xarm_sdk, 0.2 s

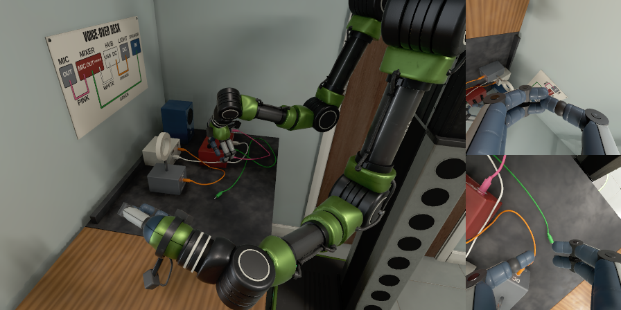R 502 -17 140, -8 2 -100, -75 65 8, 24, tips 0 -21 129, 12 20 131, -12 20 131. L 541 453 315, 84 -51 -20, 47 47 75, 0, tips 0 4 129, 12 -2 130, -12 -3 130. Base. Camera 292 786 688, 17 -82 -54, -98 -22 2
right.set_servo_cartesian([501.6, -17.1, 140.3, 175.6, -2.3, -130.8])
right.set_gripper_position(160)
right.move_thumb(0.0, -20.9, 129.2)
right.move_index(11.5, 20.1, 130.5)
right.move_middle(-11.5, 19.9, 130.6)
left.set_servo_cartesian([540.7, 453.3, 315.0, 105.0, 38.8, 68.2])
left.set_gripper_position(0)
left.move_thumb(0.0, 4.3, 128.8)
left.move_index(11.5, -2.2, 129.8)
left.move_middle(-11.5, -3.4, 130.3)
base.move(0.0, 0.0, 0.0)

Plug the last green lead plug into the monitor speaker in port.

right.set_servo_cartesian([501.2, -19.2, 140.5, 175.4, -2.1, -130.8])
right.set_gripper_position(162)
right.move_thumb(0.0, -20.8, 129.2)
right.move_index(11.5, 20.2, 130.4)
right.move_middle(-11.5, 20.0, 130.2)
left.set_servo_cartesian([540.7, 450.9, 316.1, 105.1, 38.6, 68.3])
left.move_thumb(0.0, 2.8, 128.2)
left.move_index(11.5, -3.0, 130.1)
left.move_middle(-11.5, -2.5, 129.1)
base.move(1.5, 19.6, 2.0)
